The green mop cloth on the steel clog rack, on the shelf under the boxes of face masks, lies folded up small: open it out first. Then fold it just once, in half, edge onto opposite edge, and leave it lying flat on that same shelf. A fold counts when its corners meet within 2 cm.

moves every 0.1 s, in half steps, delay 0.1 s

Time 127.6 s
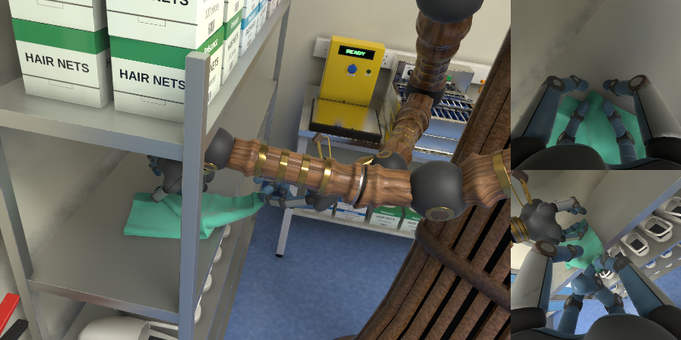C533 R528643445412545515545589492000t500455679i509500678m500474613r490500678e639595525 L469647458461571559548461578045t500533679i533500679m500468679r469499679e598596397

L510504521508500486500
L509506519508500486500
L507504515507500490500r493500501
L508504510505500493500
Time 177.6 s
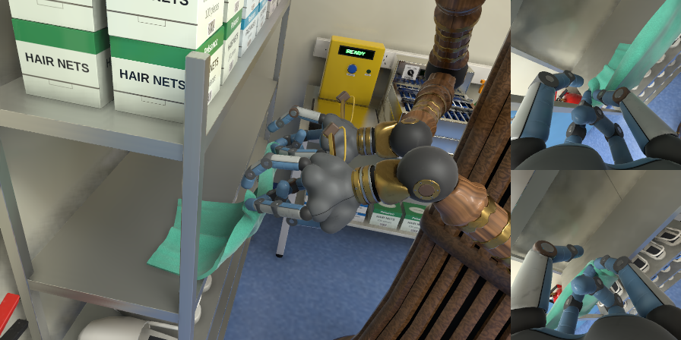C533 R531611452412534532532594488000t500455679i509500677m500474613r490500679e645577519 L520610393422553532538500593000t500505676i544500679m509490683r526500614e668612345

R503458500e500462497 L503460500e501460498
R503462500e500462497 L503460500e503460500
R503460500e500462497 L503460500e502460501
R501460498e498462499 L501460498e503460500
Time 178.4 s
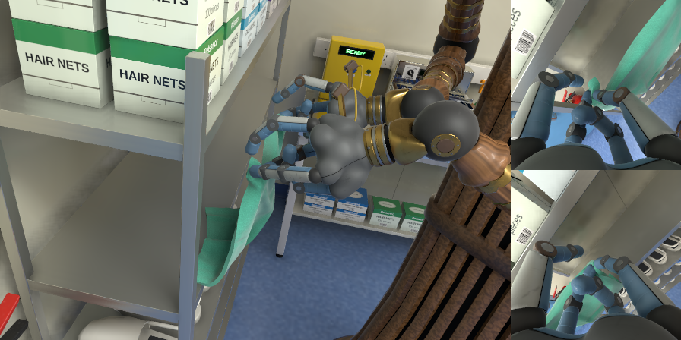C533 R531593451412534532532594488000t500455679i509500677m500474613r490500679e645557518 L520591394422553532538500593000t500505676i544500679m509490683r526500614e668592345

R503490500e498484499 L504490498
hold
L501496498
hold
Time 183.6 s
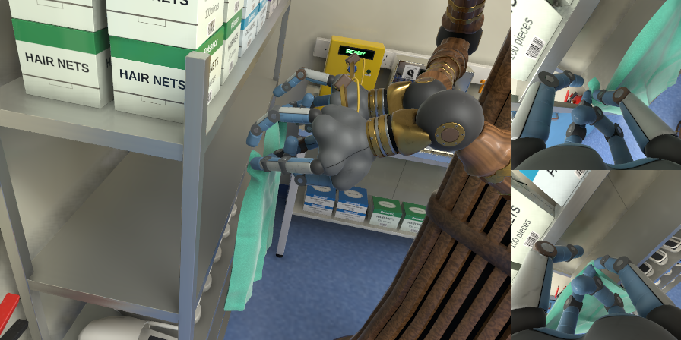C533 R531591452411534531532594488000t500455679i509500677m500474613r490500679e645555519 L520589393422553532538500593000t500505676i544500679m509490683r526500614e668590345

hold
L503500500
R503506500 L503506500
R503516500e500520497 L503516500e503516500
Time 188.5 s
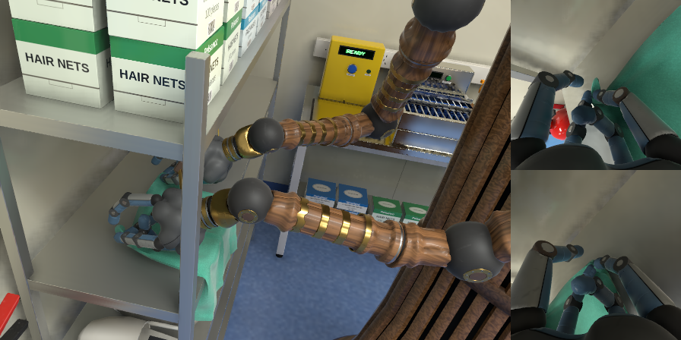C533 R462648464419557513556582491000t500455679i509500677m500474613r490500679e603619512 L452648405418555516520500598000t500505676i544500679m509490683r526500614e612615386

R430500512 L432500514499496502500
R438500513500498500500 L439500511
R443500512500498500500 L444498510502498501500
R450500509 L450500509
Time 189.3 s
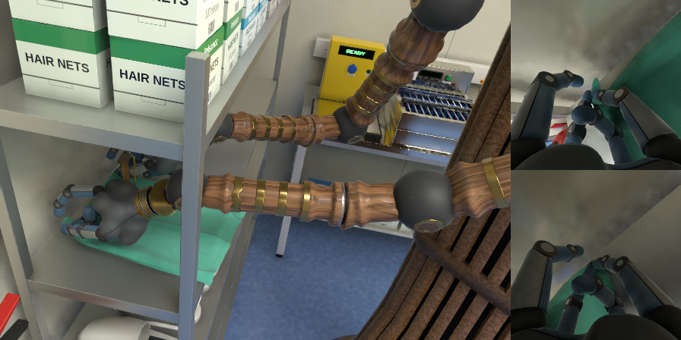C533 R436650468420559511558581493000t500455679i509500677m500474613r490500679e584620508 L426649410417554514517500599000t500505676i544500679m509490683r526500614e587593388

R493498500 L494496501
R499498502 L498496499
R502498501500498500500
hold
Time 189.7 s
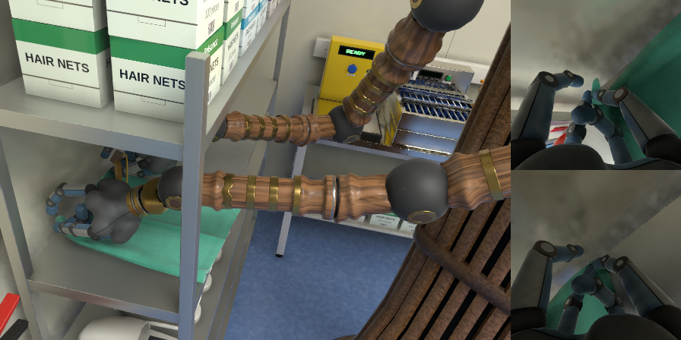C533 R433650469420559511558581493000t500455679i509500677m500474613r490500679e583620508 L424649410417554514517500599000t500505676i544500679m509490683r526500614e585591387

hold
hold
hold
L506496499
L506494499
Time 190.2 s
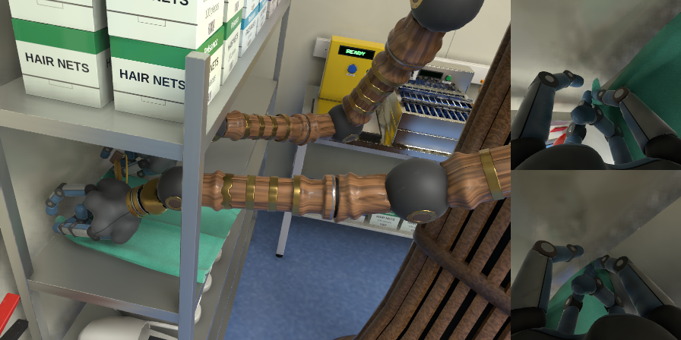C533 R433650469420559510558581493000t500455679i509500677m500474613r490500679e583619508 L424650410417554514517500599000t500505676i544500679m509490683r526500614e585591387

hold
hold
L506498499
hold
hold
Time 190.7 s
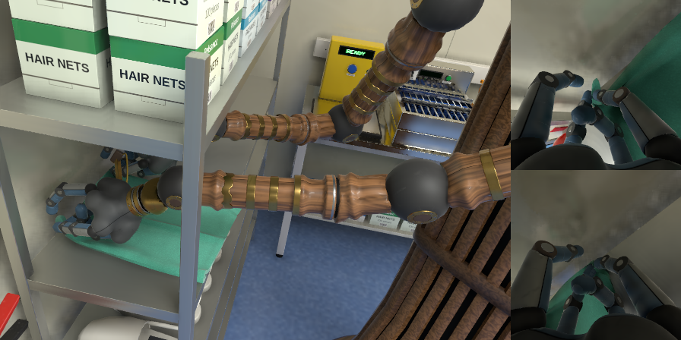C533 R433650469420559510558581493000t500455679i509500677m500474613r490500679e583619508 L425649410417554514517500599000t500505676i544500679m509490683r526500614e585592387

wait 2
Ri508500501r492500501
hold
Ri508500501r492500501
Ri508500500r492500500
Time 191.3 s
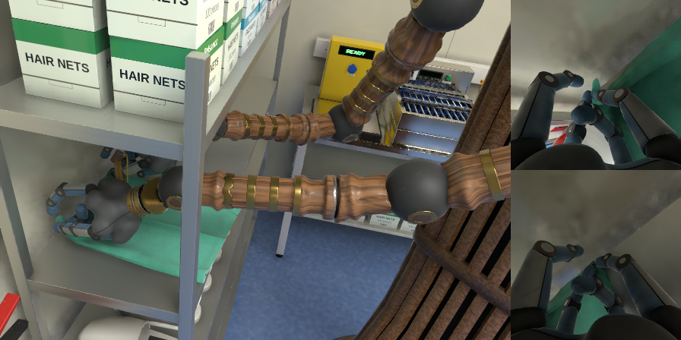C533 R433650469420559510558581493000t500455679i514500678m500474613r484500679e583619508 L425649410417554514517500599000t500505676i544500679m509490683r526500614e585592387

Ri508500500r492500500
Ri508500500r492500500
Ri510500501r492500500
Ri508500501r493500500
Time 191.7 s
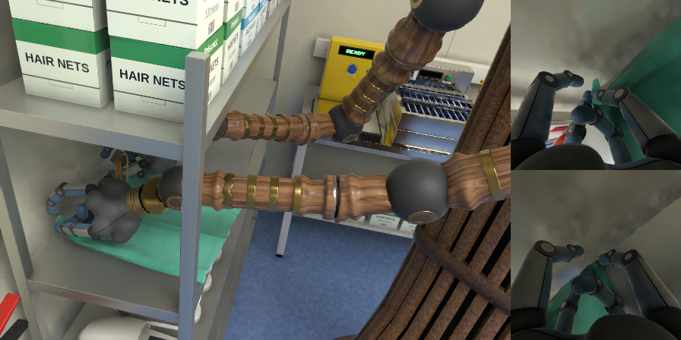C533 R433650469420559510558581493000t500455679i524500678m500474613r475500679e583619508 L425649410417554514517500599000t500505676i544500679m509490683r526500614e585592387

Ri506500501
hold
hold
Lt500511501m490492503
hold
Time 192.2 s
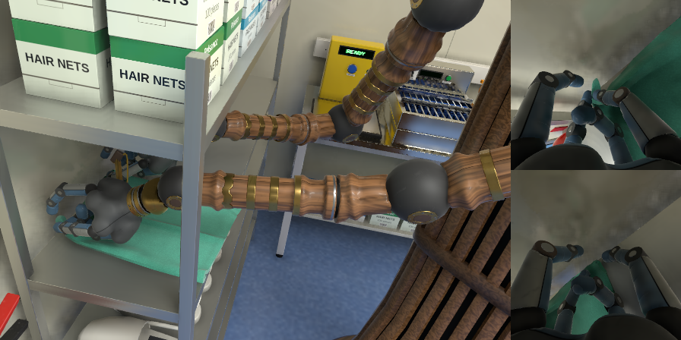C533 R433650469420559510558581493000t500455679i530500679m500474613r470500679e583619508 L425649410417554514517500599000t500505676i544500679m509490683r526500614e585592387

Lt500512501
Lt500515502m498492502
Lt500514502m500492502
Lm500492502
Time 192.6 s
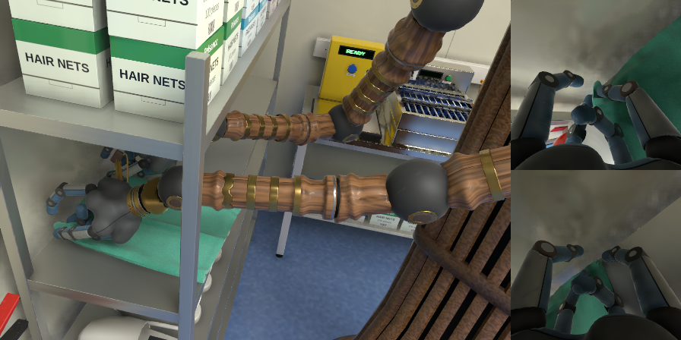C533 R433650469420559510558581493000t500455679i530500679m500474613r470500679e583619508 L425649410417554514517500599021t500522678i544500679m500481686r526500614e585592387

Lm500492502
Lm500492501
Lm500492501
Lm500492501
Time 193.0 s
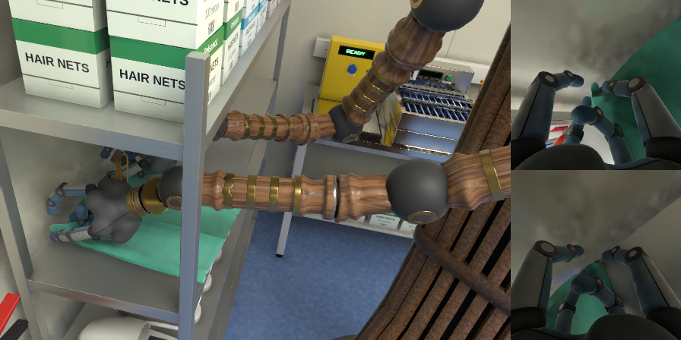C533 R433650469420559510558581493000t500455679i530500679m500474613r470500679e583619508 L425649410417554514517500599038t500530679i544500679m500472688r526500614e585592387

Lm500492501
Lm500492500
Lm500492500
R504496498 Lm500492500
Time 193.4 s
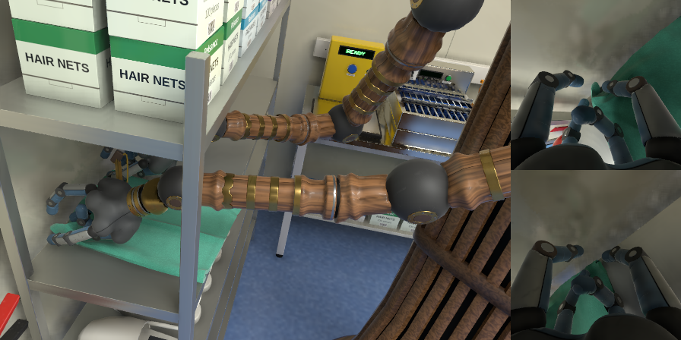C533 R433650469420559510558581493000t500455679i530500679m500474613r470500679e583619508 L425649410417554514517500599047t500530679i544500679m500463689r526500614e585592387

R506490499 L504490498m500492500
R506482499 L506482499m500493499
R507470500 L510470500m500497499
R512460496 L514458498m500500498
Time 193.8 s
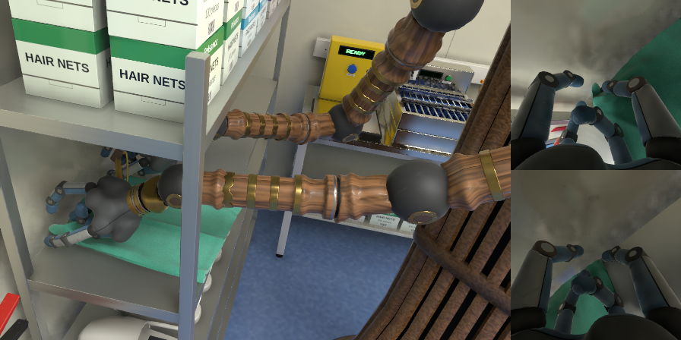C533 R434648469420559510558581493000t500455679i530500679m500474613r470500679e583619509 L425647410417554514517500599055t500530679i544500679m500455688r526500614e587593388

R523458494500496500500 L522454496498500499500m500504498
R535458492500492500500 L534458497500500497500m500505498
R544464489500492500500e526488523 L541464497500500497500m500506497
R547472484500492500500e529490518 L546474498500500497500m500505497
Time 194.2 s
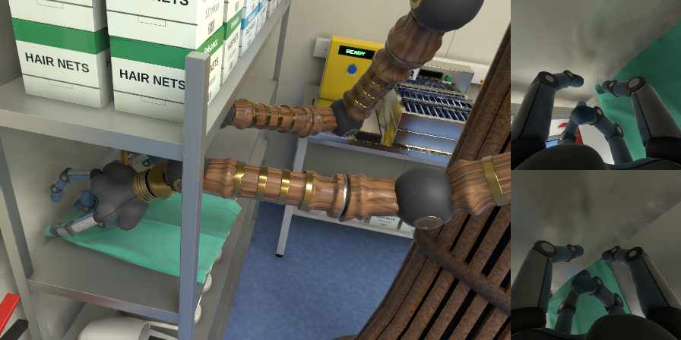C533 R439639468419559507558581495000t500455679i530500679m500474613r470500679e586616514 L430638410418556514517500599052t500530679i544500679m500458686r526500614e594599391

R538482488500492500500e522490518 L537482496500500497500m500505497
R525490493 L524490497m500505497
R512496496 L510496500m500506497
L504498501m500506496
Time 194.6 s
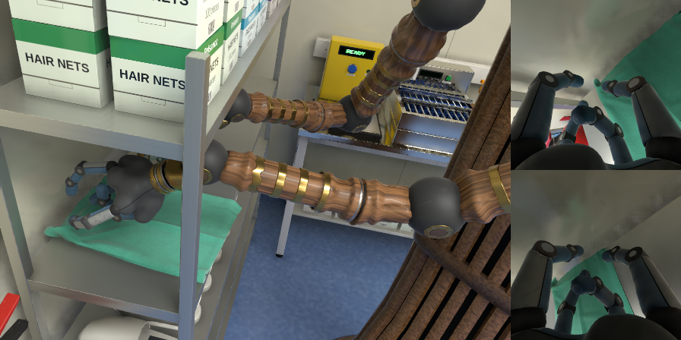C533 R446636465419559504558581498000t500455679i530500679m500474613r470500679e590615516 L437635409419557514517500598045t500530679i544500679m500465682r526500614e598603392

hold
hold
hold
hold
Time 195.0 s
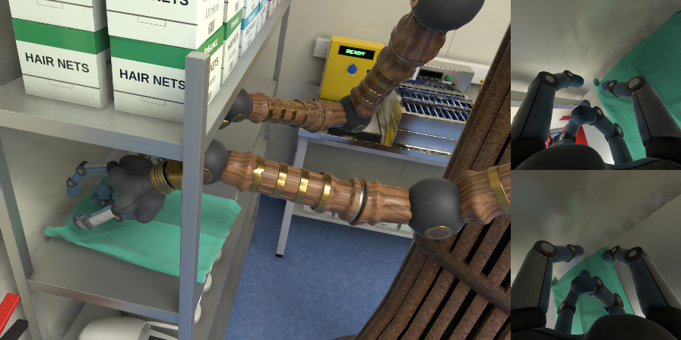C533 R446636465419559504559581498000t500455679i530500679m500474613r470500679e590615516 L437635409419557514517500599040t500530679i544500679m500470679r526500614e598603392

R503496500
hold
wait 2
R503502500 L503502500
R503516500e498516503 L503516500e495510504
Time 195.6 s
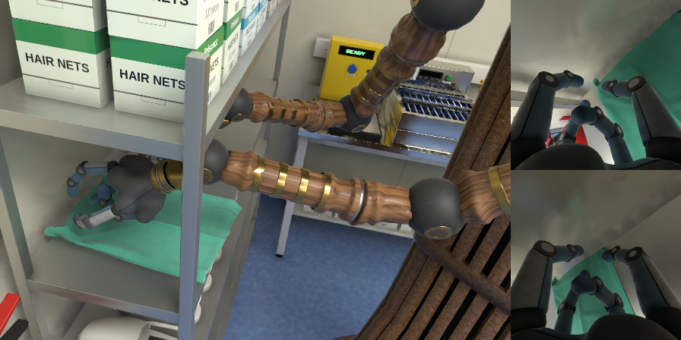C533 R446636465419559504559581498000t500455679i530500679m500474613r470500679e590615516 L437635409419557514517500599040t500530679i544500679m500470679r526500614e598603392

R503532500e498534503 L503532500e495528504
R503540500e499542502 L503542500e494538501
R503538500e500540500 L501538498e494536501
R503530500e497538500 L504530498e494534501
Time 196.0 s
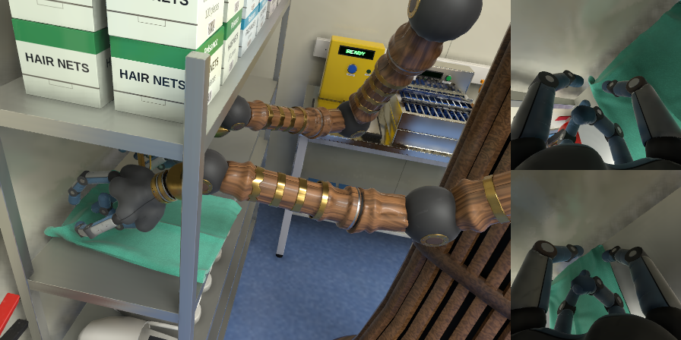C533 R446644465419559504559581498000t500455679i530500679m500474613r470500679e590623517 L437643409419557514517500599040t500530679i544500679m500470679r526500614e598611392

R504512498e496522502 L506514499e494520501
Re496506502
hold
hold
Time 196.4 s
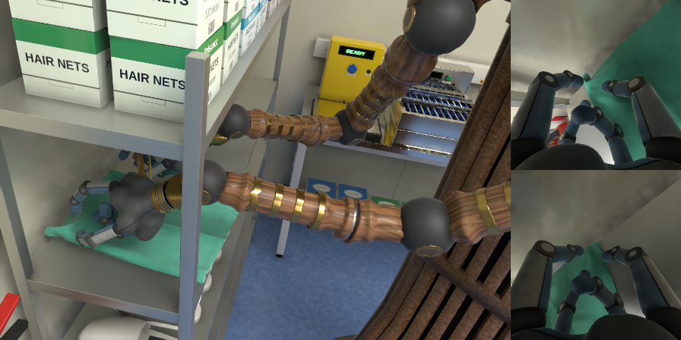C533 R446646465419559504559581498000t500455679i530500679m500474613r470500679e590626517 L437646409419557514517500599040t500530679i544500679m500470679r526500614e598614392

hold
Lt500493500i493500500m500507500
Lt500489502i491500501m500508500
Lt500489501i491500501m500508500
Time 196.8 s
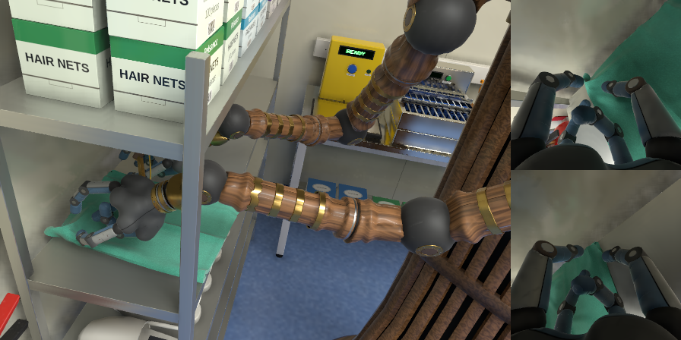C533 R446647465419559504559581498000t500455679i530500679m500474613r470500679e590626517 L437646409419557514517500599030t500524679i540500679m500474679r526500614e598614392

Lt500491500i492500500m500508500
Lm500508500
Lt500497499
hold
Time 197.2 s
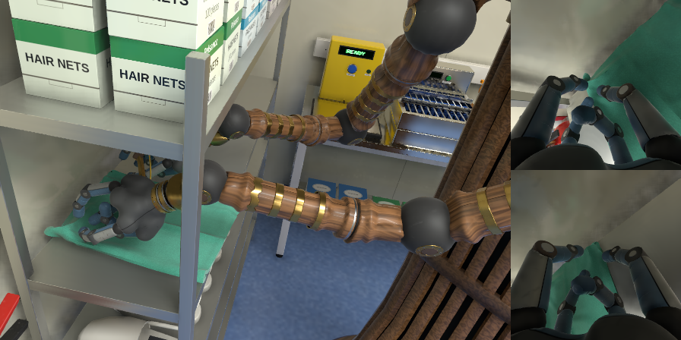C533 R446647465419559504559581498000t500455679i530500679m500474613r470500679e590626517 L437646409419557514517500599013t500515679i533500679m500483679r526500614e598614392

hold
hold
L496498499
L486496502
L472496505500500503500
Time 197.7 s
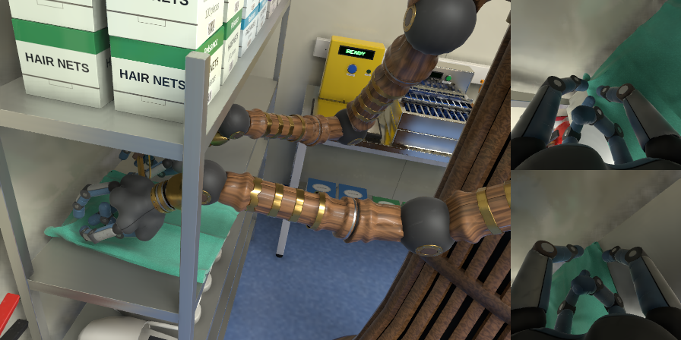C533 R446647465419559504559581498000t500455679i530500679m500474613r470500679e590626517 L436646409419557514517500599011t500515679i532500679m500485679r526500614e597612392

L461498507
L459496506500500503500
L464494506500500503500
L475494504500500503500
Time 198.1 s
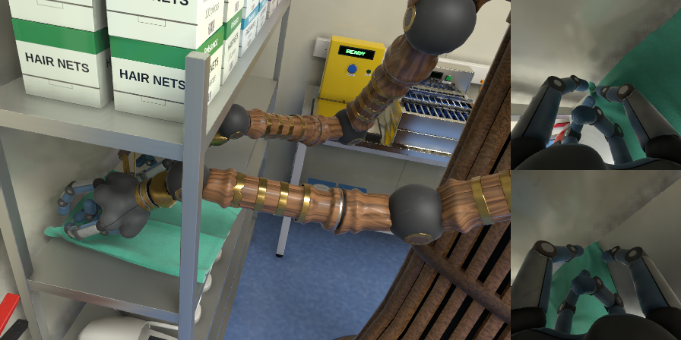C533 R446647465419559504559581498000t500455679i530500679m500474613r470500679e590626517 L428646411418556514517500599011t500515679i532500679m500485679r526500614e590606391

L489494502
R504498501 L497498500
hold
hold
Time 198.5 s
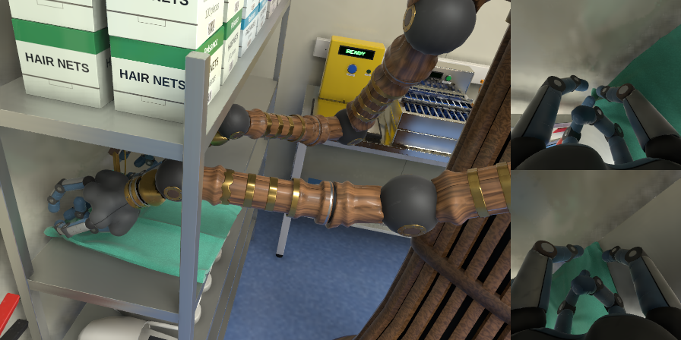C533 R447647465419559504559581498000t500455679i530500679m500474613r470500679e590626517 L423646411418555514517500599011t500515679i532500679m500485679r526500614e586601390

hold
L503500500
L501504498
L501508496
L499510494
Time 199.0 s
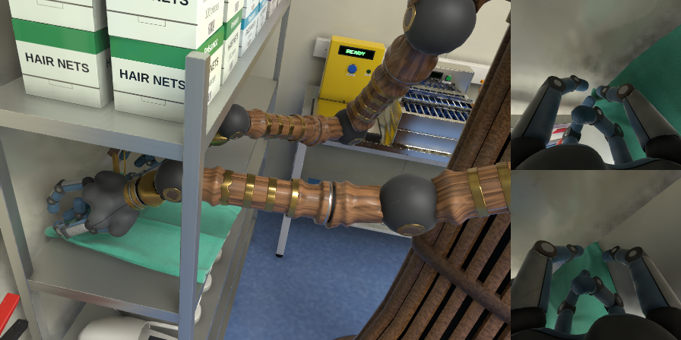C533 R446647465419559504559581498000t500455679i530500679m500474613r470500679e590626517 L423647411418555514517500599011t500515679i532500679m500485679r526500614e585601390

L498510496
L500512497
L498512496
L498512496
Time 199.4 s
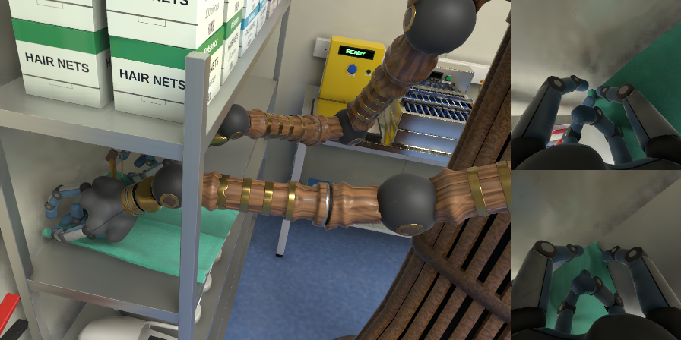C533 R446647465419559504559581498000t500455679i530500679m500474613r470500679e590626517 L422650410418555514517500599011t500515679i532500679m500485679r526500614e584600389

L501508496
L502506497
hold
hold
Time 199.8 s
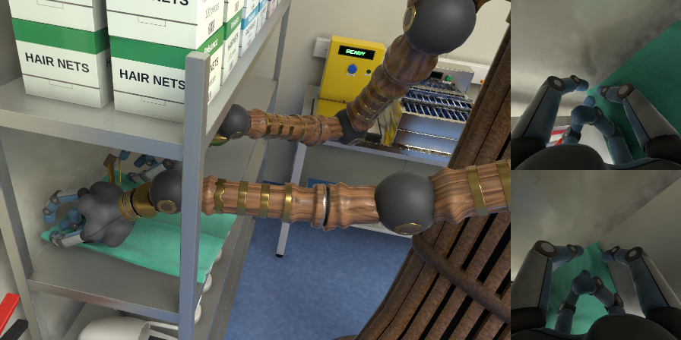C533 R447647465419559504559581498000t500455679i530500679m500474613r470500679e590626517 L421652410418555514517500599011t500515679i532500679m500485679r526500613e582598388

hold
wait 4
L506492499
L507482497
L512472496500500500500
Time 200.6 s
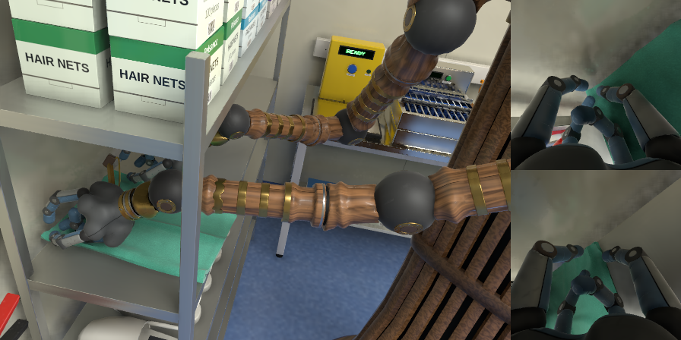C533 R446647465419559504559581498000t500455679i530500679m500474613r470500679e590626517 L421651410418555514517500599010t500515679i532500679m500485679r526500613e583599388

L522464496500500497500
L528470495499500494500
L518484495
L507496497
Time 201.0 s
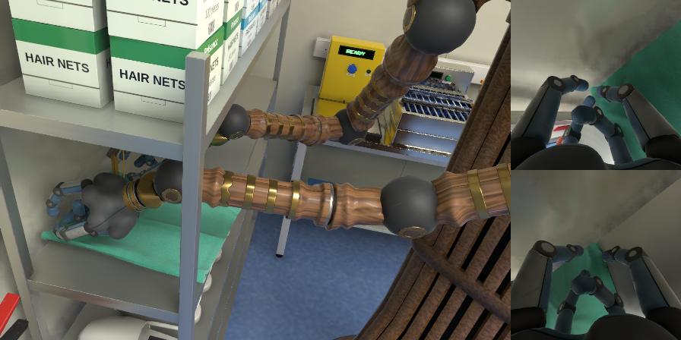C533 R447647465419559504559581498000t500455679i530500679m500474613r470500679e590626517 L425645409419557514517500599010t500515679i532500679m500485679r526500614e587603390

hold
L503498500
L514492498
L529484493500500497500
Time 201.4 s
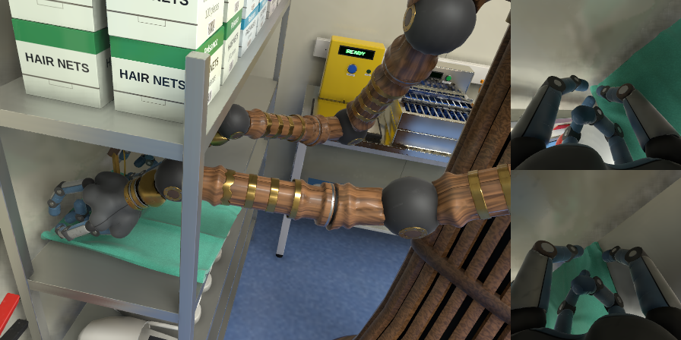C533 R446647465419559504559581498000t500455679i530500679m500474613r470500679e590626517 L425646409419557514517500599010t500515679i532500679m500485679r526500614e588604390

L536480491499500494500
L536482494
L525488496500500497500
L511496498
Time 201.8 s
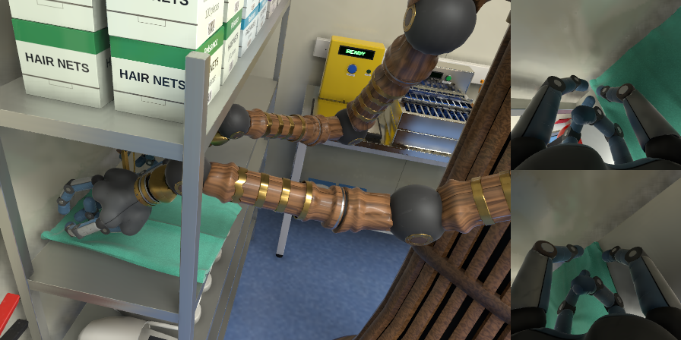C533 R447647465419559504559581498000t500455679i530500679m500474613r470500679e590626517 L432642407421560514517500599010t500515679i532500679m500485679r526500614e593608392

hold
L503498500
hold
hold
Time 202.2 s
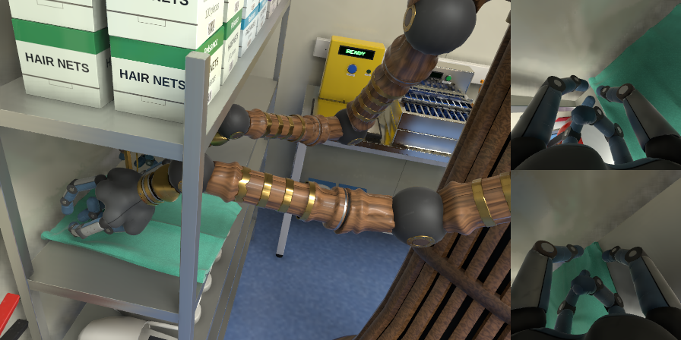C533 R446647465419559504559581498000t500455679i530500679m500474613r470500679e590626517 L433642407421560514517500599010t500515679i532500679m500485679r526500614e592608392

R510494500496500502500 L511496498
R518490498490498500500 L517494497
R531482497482496502500 L529490496502498501500
R542478495476496503500 L540486491500496503500
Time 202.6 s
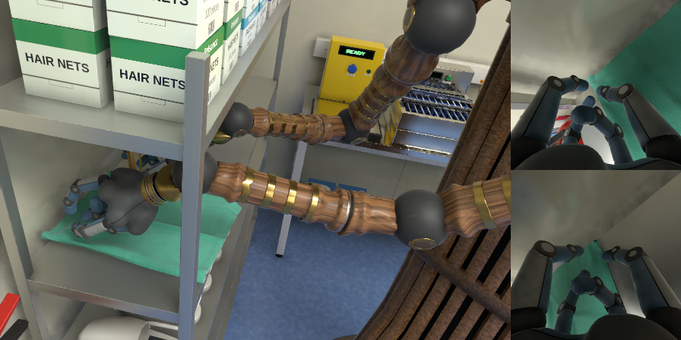C533 R450645465419558498558581492000t500455679i530500679m500474613r470500679e595625519 L436641407421560514517500599010t500515679i532500679m500485679r526500614e596611392

R548478494472496502500 L546488490499494502500
R549478493469494503500 L547488492
R548482494470494501500 L546490490500496500500
R545486495471494497500 L547492489502494501500
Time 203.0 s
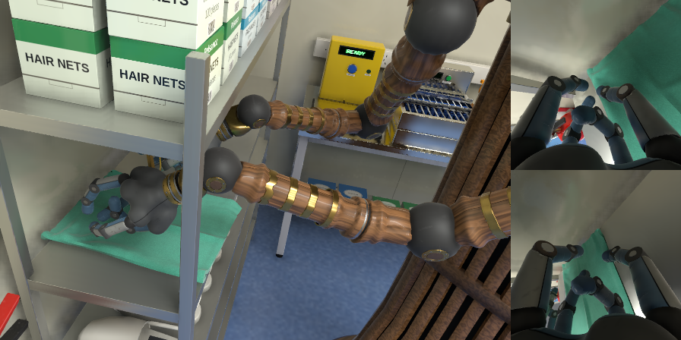C533 R460641463418555483557579476000t500455679i530500679m500474613r470500679e608621523 L446639405420559511513500599010t500515679i532500679m500485679r526500614e604619392

R543486494471492492500 L547492492500494500500
R545486495472492488500e527460538 L547492492498494499500
R545488495473494486500e522460538 L547490492500494500500
R543488494474494484500e517454541 L548492490501494498500
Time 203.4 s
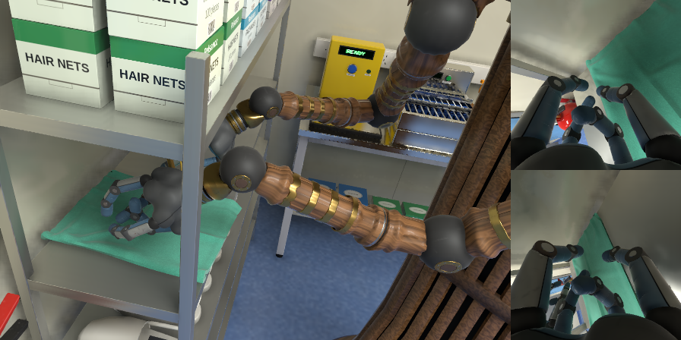C533 R470638461423556468564567463000t500455679i530500679m500474613r470500679e616613531 L456637403420559507509500600010t500515679i532500679m500485679r526500614e613625392

R542490495473492483500e516452540 L547492492500496497500
R542492495473492483500e523464526 L546494490498496499500
R543492494475494483500e525482510 L546496490500494497500
R543492494477494481500e523494499 L546494490500494497500
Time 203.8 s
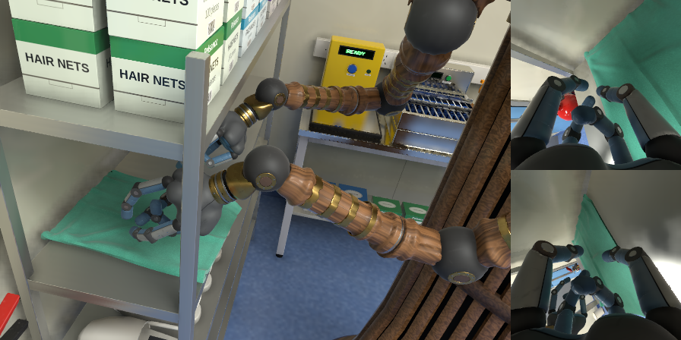C533 R478637460431557455572553455000t500455679i530500679m500474613r470500679e620607535 L465636401420560505506500600011t500515679i532500679m500485679r526500614e619628391

R545494492479494478500e517498497 L547496492500494497500
R546494493481494475500e507492505 L546496490500494497500
R546494493484494474500e503496502 L546498490500496497500
R545496492484494474500e505508493 L546498490501494496500
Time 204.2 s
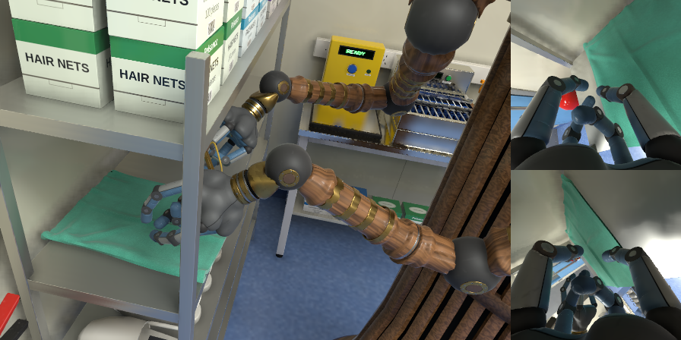C533 R489636458444560443582530451000t500455679i530500679m500474613r470500679e625606534 L476636399421562501502500600010t500515679i532500679m500485679r526500614e627633388

R546496490484494474500e501502498 L546496493501494496500
R546496490484494474500e500492507 L545498492500494497500
R539496493486494478500e502504494 L539498493500496497500
R531498495488496482500e502522480 L532498493500496497500
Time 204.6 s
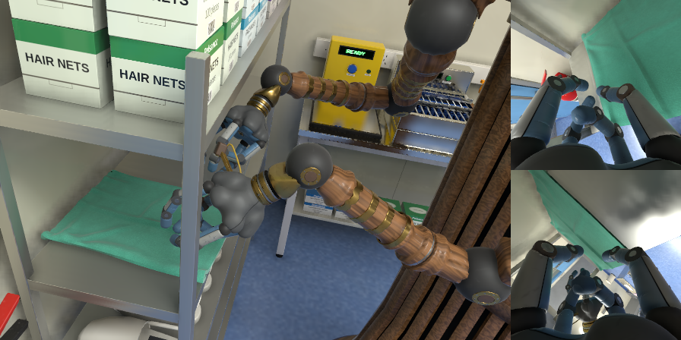C533 R499635455458562434587508452000t500455679i530500679m500474613r470500679e627607533 L486635397423563499498500600010t500515679i532500679m500485679r526500614e633636385

R522500496492496487500e499518484 L522498493
R515500496496496492500 L514500498500498497500
R508500499498498496500 L507500500
hold
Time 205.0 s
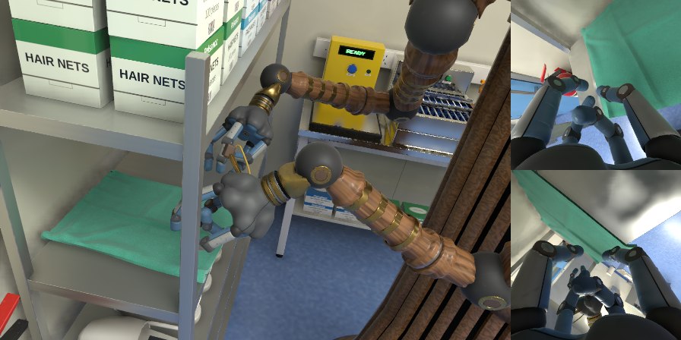C533 R502635455463562431588501453000t500455679i530500679m500474613r470500679e628609530 L489636396423564497496500600010t500515679i532500679m500485679r526500614e635637384

hold
L504498498
Rt500513500m500501509r492500499
Rt500513502m500506515
Rt500514501m500506515r491500500
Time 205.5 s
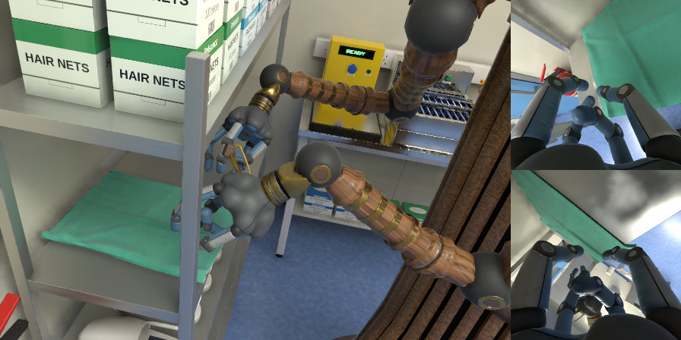C533 R502636455463562430588500453000t500457679i530500679m500474614r469500679e628609531 L489636396424565497496500600010t500515679i532500679m500485679r526500614e635637385

Rt500511499m500507515r490500501
Rm500508514
Rm500509514
Rm500510514
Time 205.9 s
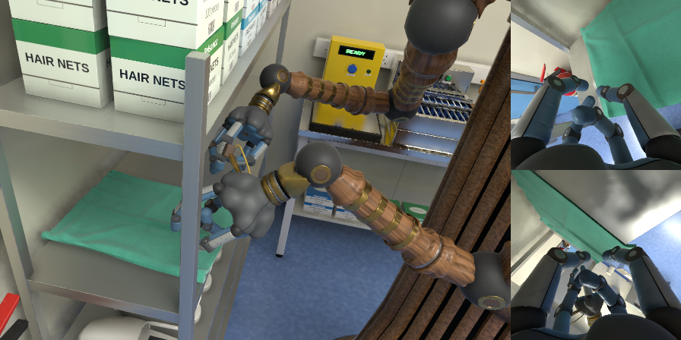C533 R502636455463562430588500453000t500475679i530500679m500483636r457500679e628609531 L489636396424565497496500600010t500515679i532500679m500485679r526500614e635637385

Rm500511513
Rm500511513
Rm500512513
Rm500513512
